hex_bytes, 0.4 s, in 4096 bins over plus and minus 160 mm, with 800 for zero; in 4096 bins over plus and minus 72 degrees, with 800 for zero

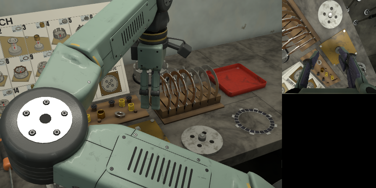R 19 403 581, 0 100 0, -20 0 -98, 60. Base. Camera 538, -1 57 82, 100 3 0

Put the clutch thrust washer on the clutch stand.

68675B8427FA80466088A800800800
